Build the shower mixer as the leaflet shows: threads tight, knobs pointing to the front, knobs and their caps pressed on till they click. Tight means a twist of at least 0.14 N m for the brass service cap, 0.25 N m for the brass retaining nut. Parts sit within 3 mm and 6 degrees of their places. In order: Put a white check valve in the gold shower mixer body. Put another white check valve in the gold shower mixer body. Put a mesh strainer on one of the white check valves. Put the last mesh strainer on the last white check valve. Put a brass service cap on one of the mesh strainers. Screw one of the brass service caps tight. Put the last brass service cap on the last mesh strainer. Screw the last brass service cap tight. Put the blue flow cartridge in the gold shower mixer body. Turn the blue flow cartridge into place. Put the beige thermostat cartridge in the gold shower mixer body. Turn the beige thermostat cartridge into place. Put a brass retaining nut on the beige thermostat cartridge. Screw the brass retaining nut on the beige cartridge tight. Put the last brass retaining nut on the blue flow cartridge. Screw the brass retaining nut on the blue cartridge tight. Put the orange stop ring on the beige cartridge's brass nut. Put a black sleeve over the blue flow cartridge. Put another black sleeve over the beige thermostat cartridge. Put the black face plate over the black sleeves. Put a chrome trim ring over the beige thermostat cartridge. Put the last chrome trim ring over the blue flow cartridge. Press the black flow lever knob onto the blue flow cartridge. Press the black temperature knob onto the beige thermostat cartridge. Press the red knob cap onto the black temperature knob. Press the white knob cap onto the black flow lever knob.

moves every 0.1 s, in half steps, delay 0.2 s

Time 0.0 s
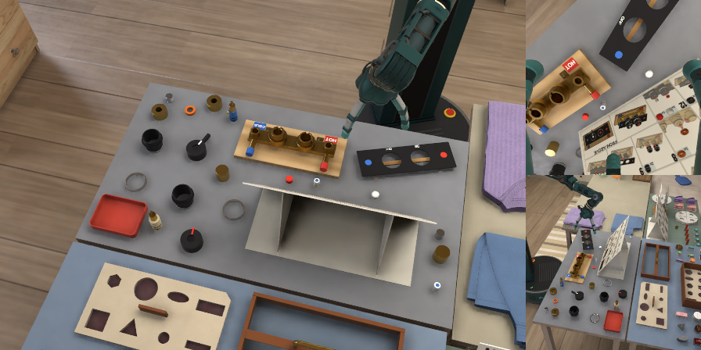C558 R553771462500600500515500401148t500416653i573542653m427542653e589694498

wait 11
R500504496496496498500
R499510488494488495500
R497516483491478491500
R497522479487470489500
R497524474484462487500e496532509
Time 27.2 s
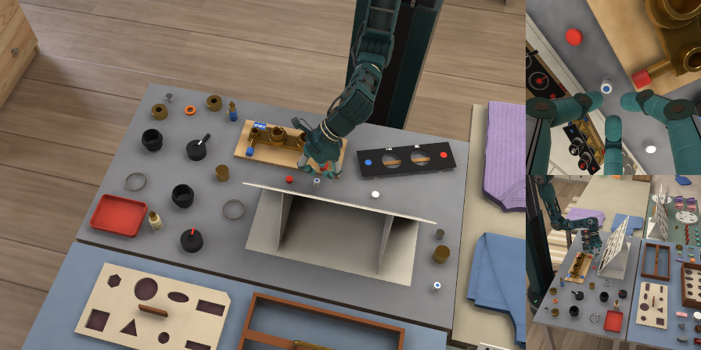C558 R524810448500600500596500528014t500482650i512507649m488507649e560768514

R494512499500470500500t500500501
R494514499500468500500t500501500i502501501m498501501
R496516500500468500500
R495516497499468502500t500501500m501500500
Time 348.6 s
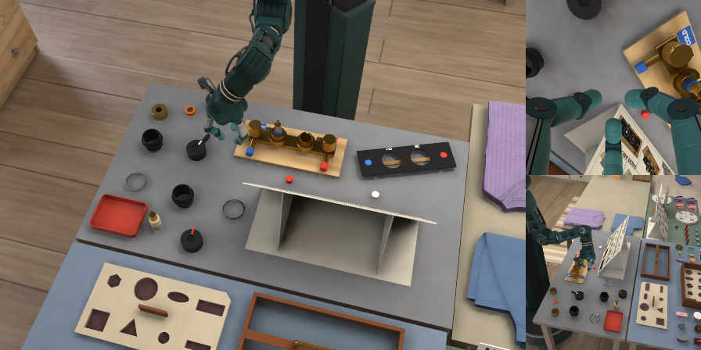C558 R466786461501600500598499520029t500477652i520511652m480511652e494748526

R494500504 B500501503
R496500504500502500500
R496500503
hold
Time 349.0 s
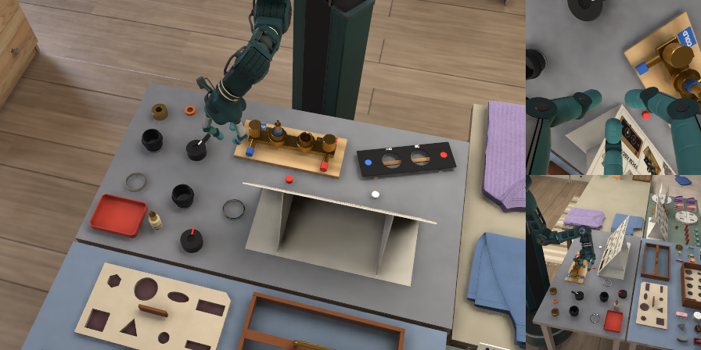C558 R465786461501600500598499520029t500477652i520511652m480511652e494748526

R497500501
hold
hold
hold
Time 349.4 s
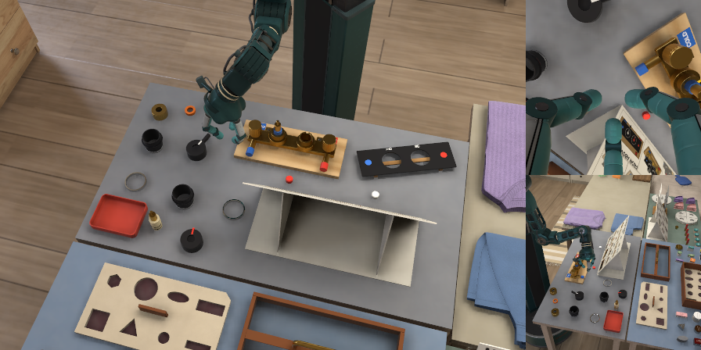C558 R465786462501600500598499520029t500477652i520511652m480511652e494748527

R492496494500498500500 B500500500
R481494484500496500500
R465488467500492500500
R452484454500488500500
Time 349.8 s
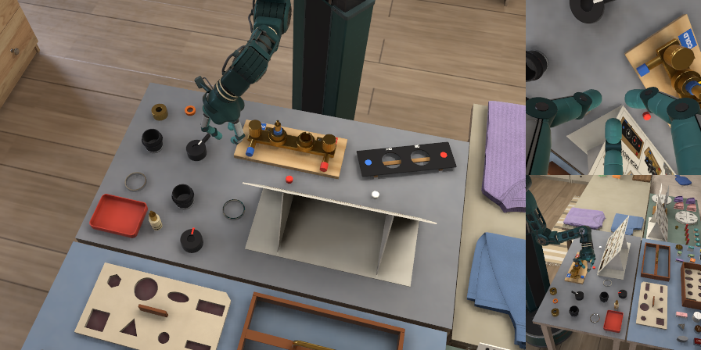C558 R464786461501600500598499520029t500477652i520511652m480511652e493748526

R440480445500486500500
R436480444500484500500
R435478443499484502500
R436478441499484502500
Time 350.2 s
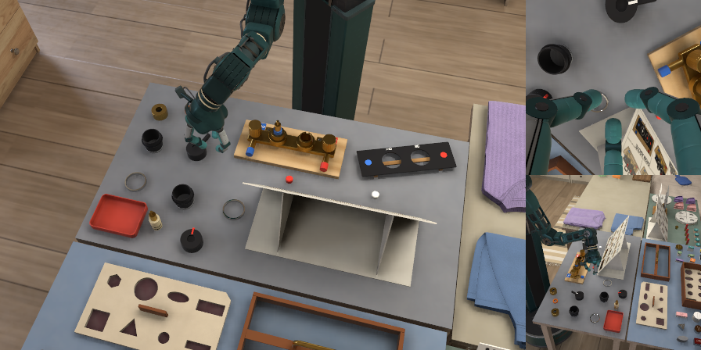C558 R453783451501600501596499529029t500477652i520511652m480511652e489745517

R436480441497484501500
R436480444497484501500
R436480444499484502500
R435478443499484502500
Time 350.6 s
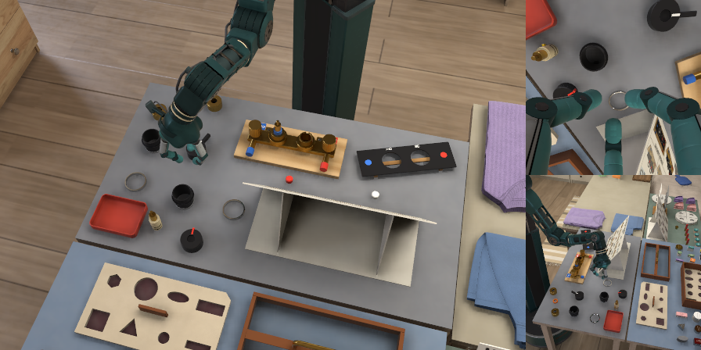C558 R440778439501600501592499540029t500477652i520511652m480511652e481739506

R436478441497484501500
R436478441497486501500
R439478443499486502500
R445480448499486502500
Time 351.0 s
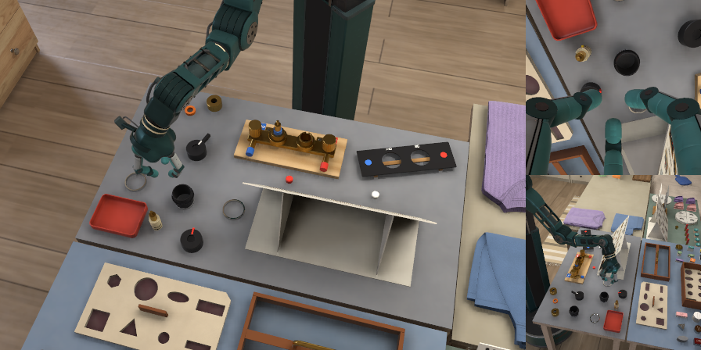C558 R427774427500600501587499550029t500477652i520511652m480511652e472728495

R459486462497490501500
R474492476498494499500
R487498489
hold
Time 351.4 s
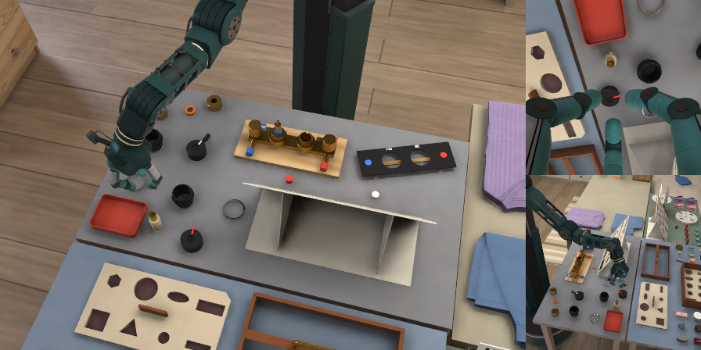C558 R417771417500600501582499557029t500477652i520511652m480511652e464714485

hold
R502500501499500502500
hold
hold
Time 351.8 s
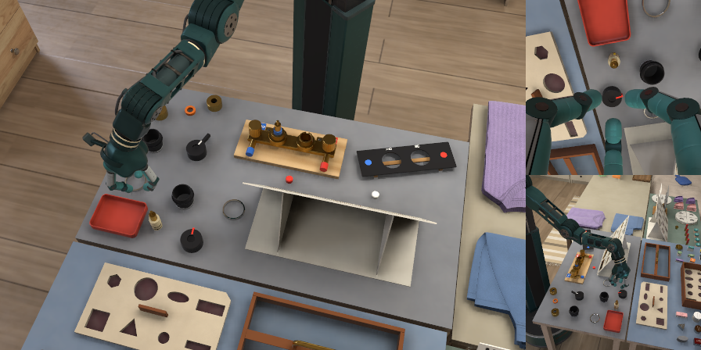C558 R416770416500600500582499558029t500477652i520511652m480511652e462711484

hold
R500506500e500506500
R500520500e500520500
R500534500e500534500
R500546500e500542500
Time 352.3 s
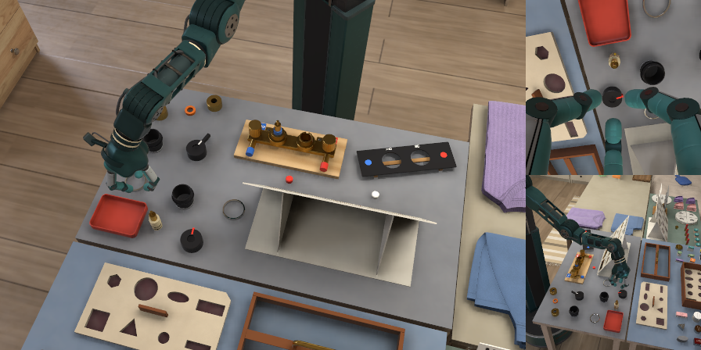C558 R416771416500600500582500558029t500477652i520511652m480511652e462712484

R498552499e498542499
R500552500e498544499
R500546500e500544500
R500542500e500544500
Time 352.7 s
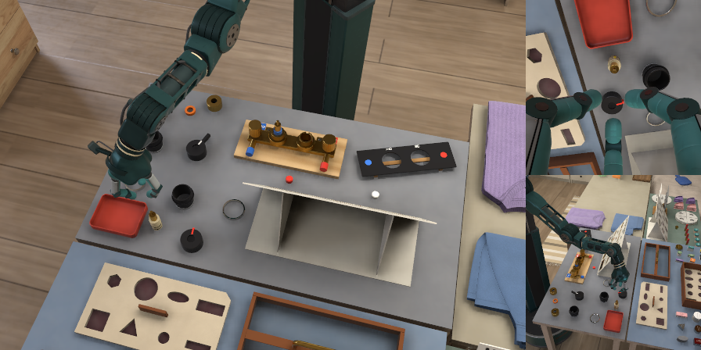C558 R416780416500600500582500558029t500477652i520511652m480511652e462720484

R500540500e500544500
R500544500e500544500
R500544500e500544500
R500544500e500544500
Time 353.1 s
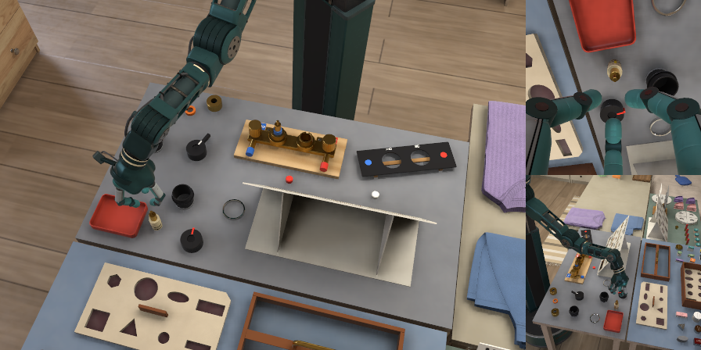C558 R416789416500600500582500558029t500477652i520511652m480511652e462729484

R500542500e500544500
R500544500e500544500
R500538500e500544500
R500526500e500540500
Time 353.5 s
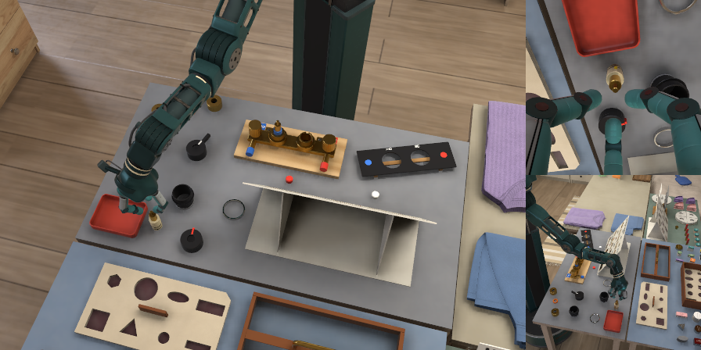C558 R416799416500600500582500558029t500477652i520511652m480511652e462738484

R500512500e500524500
hold
hold
hold
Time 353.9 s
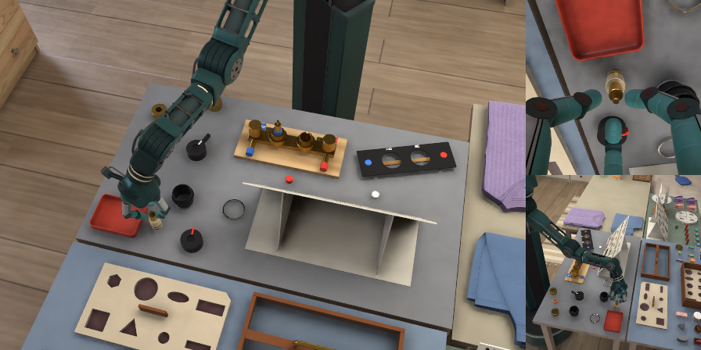C558 R416805416500600500582500558029t500477652i520511652m480511652e462746484

hold
hold
R499502502
R499504502
R498508504
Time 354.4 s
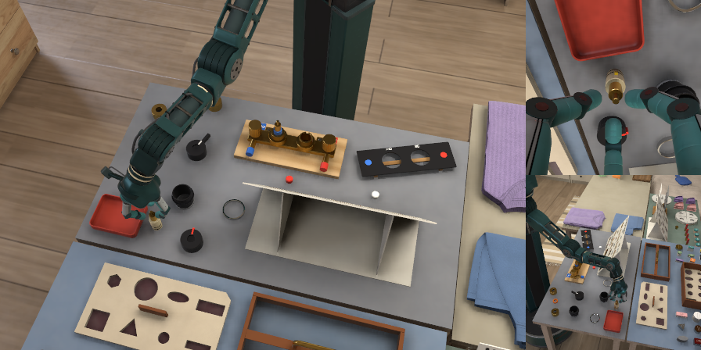C558 R416804416500600500582500558029t500477652i520511652m480511652e462746484

R501510503
R501512503
R501512503
R499512502
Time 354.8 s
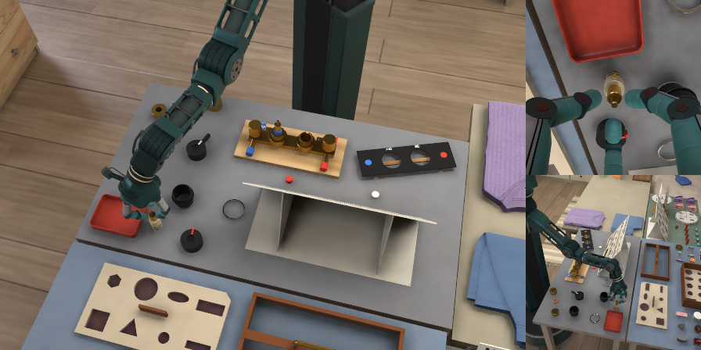C558 R416806417500600500582500558029t500477652i520511652m480511652e462746484

R500514500
R500512500
R500512500
R500512500
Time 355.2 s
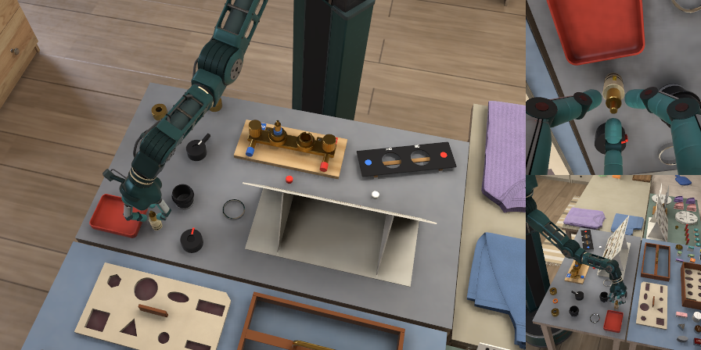C558 R416809417500600500582500558029t500477652i520511652m480511652e462746484

R500512500
R500510500
R500510500
R500506500
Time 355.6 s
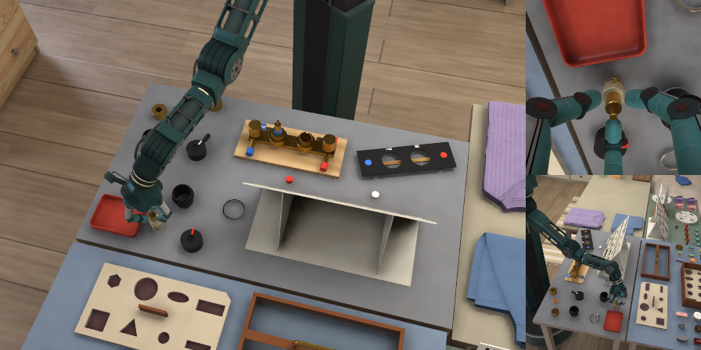C558 R416811417500600500582500558029t500477652i520511652m480511652e462746484

hold
R500500500
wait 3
R499502502t500503500i498499500m502499500
Rt500505500i496498500m504498500
Rt500505500
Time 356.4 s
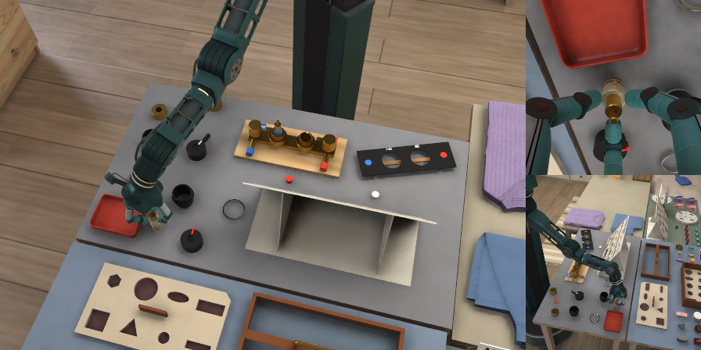C558 R416812417500600500582500558029t500477652i520511652m480511652e462746484

Rt500505500i496498500m504498500
Rt500505500i496498500m504498500
Rt500505500i496498500m504498500
Rt500505500i496498500m504498500
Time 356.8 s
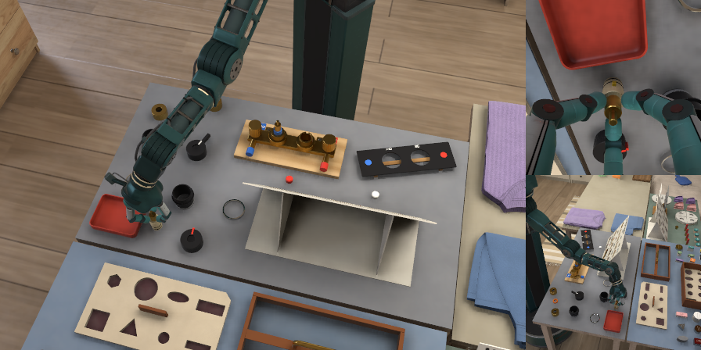C558 R415812417500600500582500558019t500483652i516509652m484509652e462746484

Rt500502499i498499499m501499499
Rt500504497i494497497m506497497
Rt500508495i490494494m510494494
Rt500509496i489494494m511494494
hold
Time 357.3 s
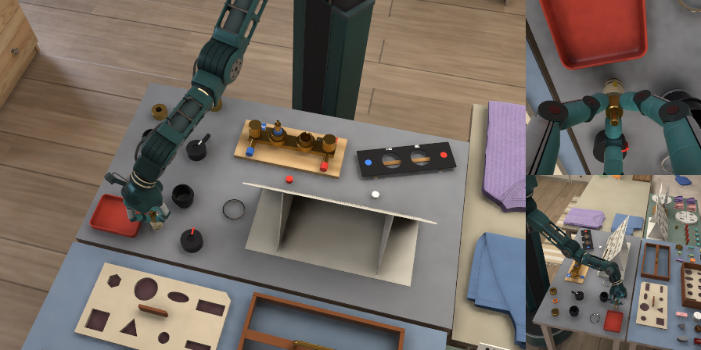C558 R415812417500600500582500558015t500485653i514508653m486508652e462746484

hold
Rt500508496
hold
hold
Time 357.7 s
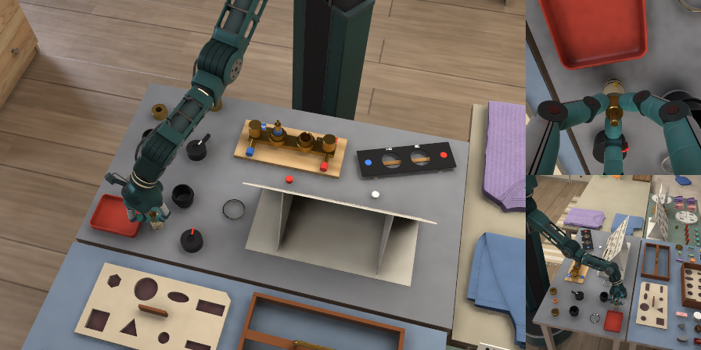C558 R415813417500600500582500558013t500486652i513508652m487508652e462746484

R500494500
R500484500e500486500
R500472500e498470499
R500458500e500458500
R499448502e499458502
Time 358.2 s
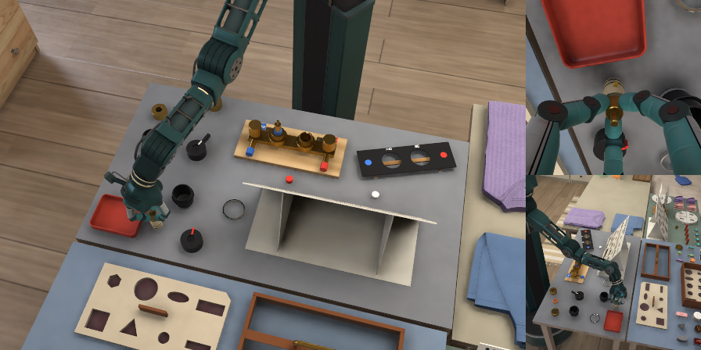C558 R415811417500600500582500558013t500486652i513508652m487508652e462745484

R499444502e501458503
R499450502e499458502
R502456501e500456500
R500454500e500454500
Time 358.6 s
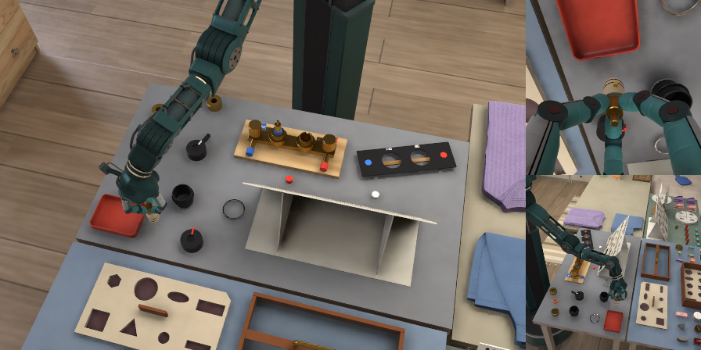C558 R415800417500600500582500558013t500487652i513508652m487508652e462737484

R500456500e500454500
R500454500e500456500
R500458500e500456500
R500456500e500456500
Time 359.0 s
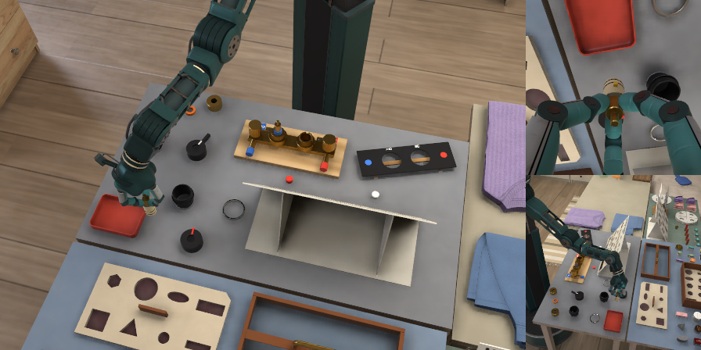C558 R415791417500600500582500558013t500487652i513508652m487508652e462728484

R500456500e500456500
R500458500e500456500
R502466501e498456499
R500480500e498466499
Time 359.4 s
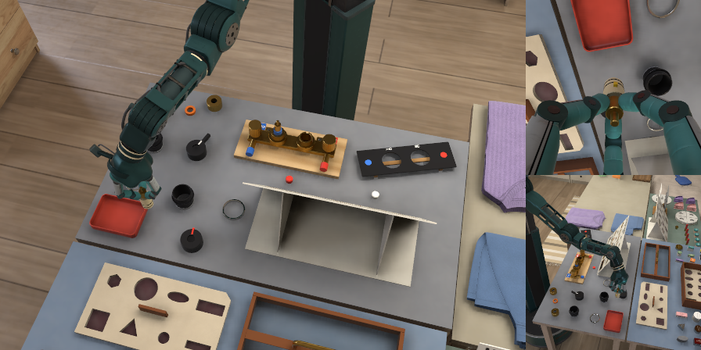C558 R415782417500600500582500558013t500487652i513508652m487508652e462718484

hold
hold
hold
hold
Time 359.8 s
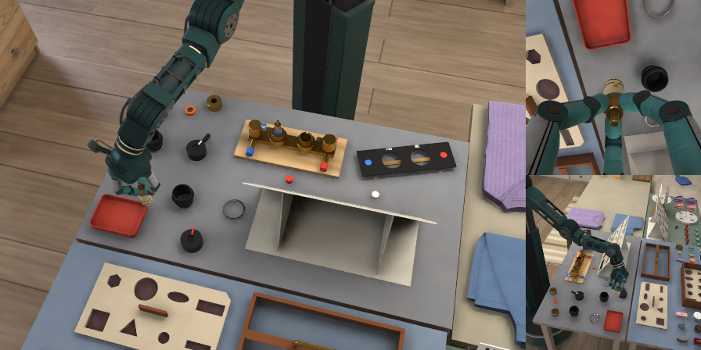C558 R415779417500600500582500558013t500487652i513508652m487508652e462712484

hold
R510496507
R524496514
R545498527
R560498537500502500500
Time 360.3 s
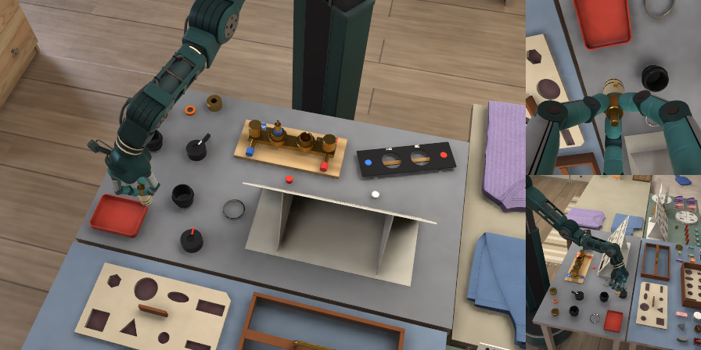C558 R416778417500600500582500558013t500487652i513508652m487508652e463713485

R573498546
R577498547501504498500
R579500548501504498500
R577502547
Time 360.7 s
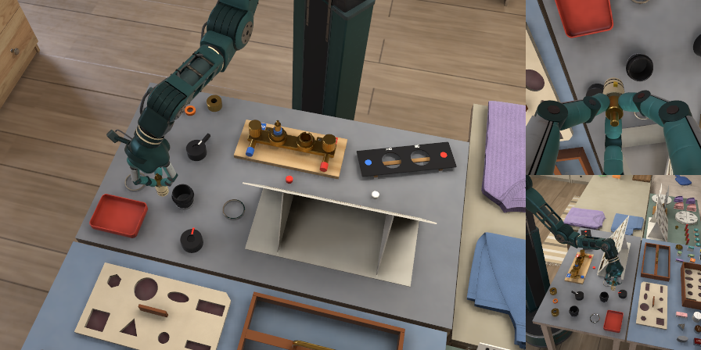C558 R427778424500600500582501557013t500487652i513508652m487508652e471727494

R577502547503502499500
R579502544503504499500
R579500544
R576500545500504500500
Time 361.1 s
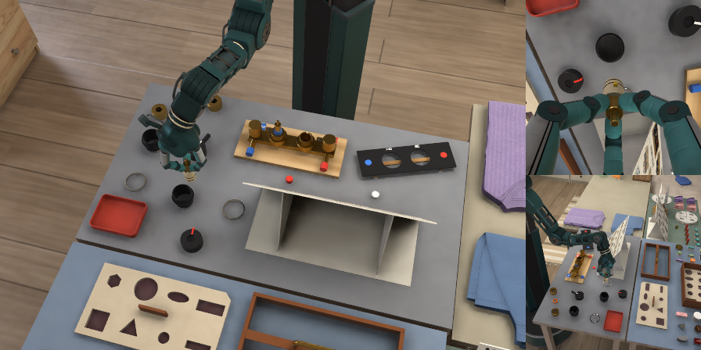C558 R443778434500600500583500555013t500487652i513508652m487508652e481738504

R573498546
R573498546501502498500
R574498548503502499500
R574500548503504499500
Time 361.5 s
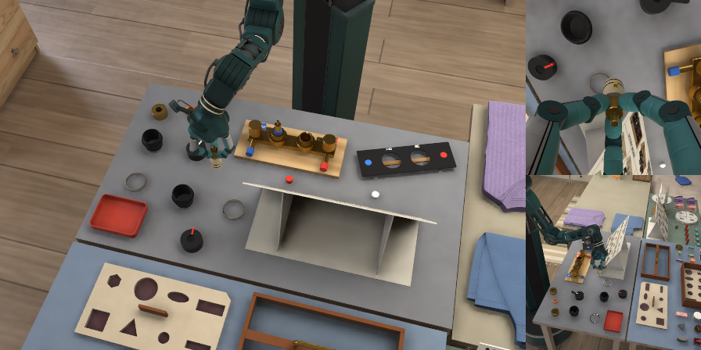C558 R459778444499600499585501553013t500487652i513508652m487508652e489744514

R575500546
R573500546501502498500
R575500546501502498500
R578502546501504498500
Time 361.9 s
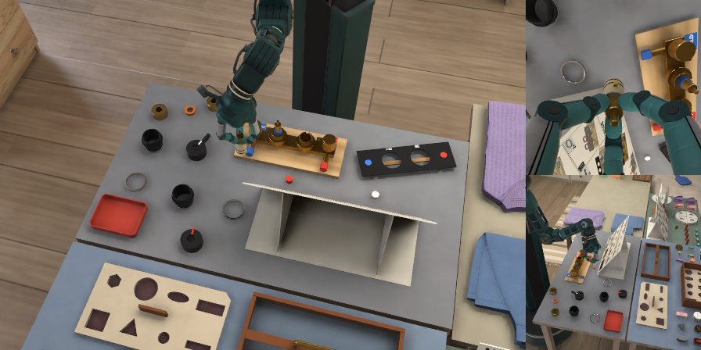C558 R474778454500600500586500551013t500487652i513508652m487508652e495747523

R577508543
R574514539500504500500
R572522538
R573528537501504498500
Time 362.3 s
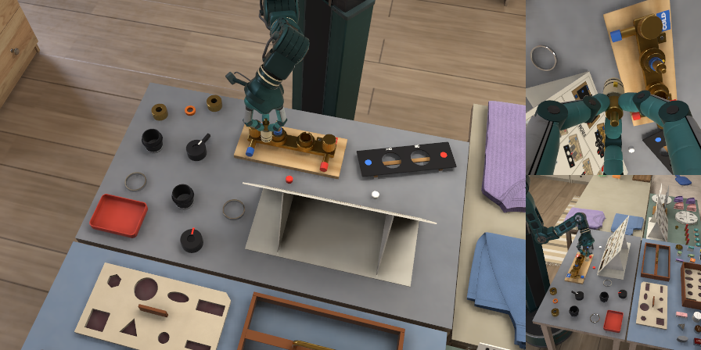C558 R490779463500600500587500550013t500487652i513508652m487508652e499749532

R572534534
R569538532501502498500
R558544527501502498500
R544546520
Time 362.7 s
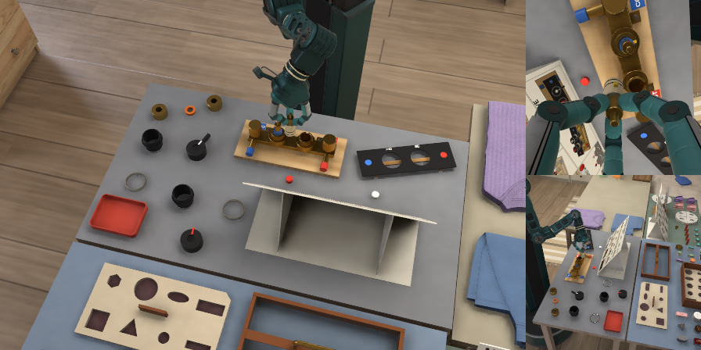C558 R506784471500600500588501547013t500487652i513508652m487508652e501750538

R524540510501502498500
R508530502
R500516500
R500506500
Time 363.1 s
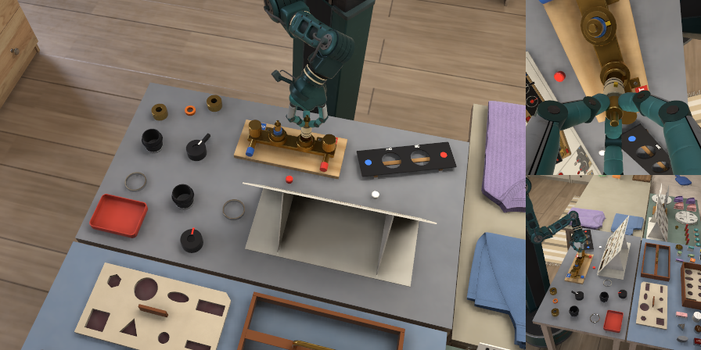C558 R515793475500600500589500546013t500487652i513508652m487508652e501751541

R500500500
hold
hold
R498500504
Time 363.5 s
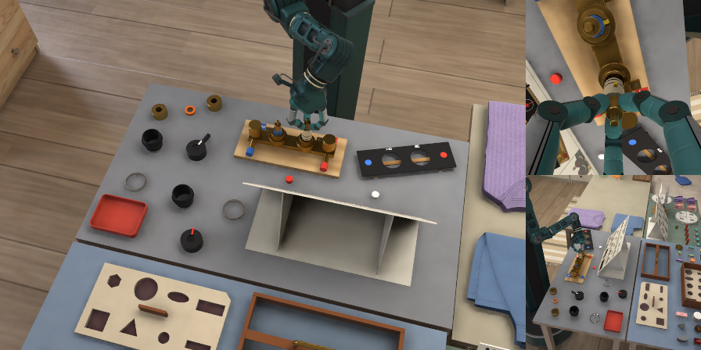C558 R515796475500600500589500546013t500487652i513508652m487508652e501751541

R497504505
R498506504
R499508502
R499508502
R499510502
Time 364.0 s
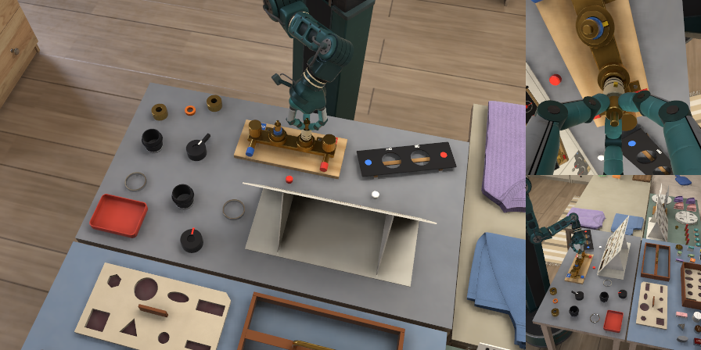C558 R515796476500600500589500546013t500487652i513508652m487508652e500751542

R499510502
R500510500
R500508500
R500508500
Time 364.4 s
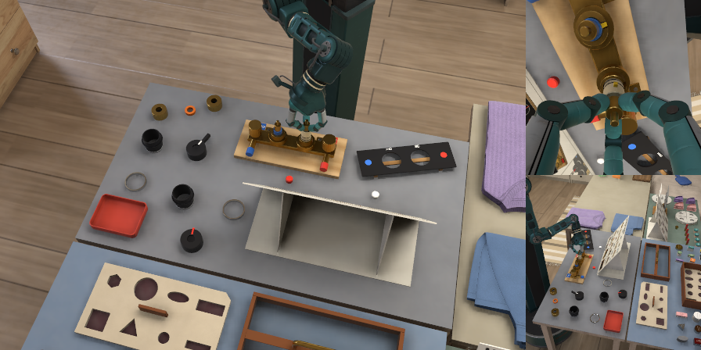C558 R515799476500600500589500546013t500487652i513508652m487508652e500751542

R498508499
R498508499
R500508500
R500508500
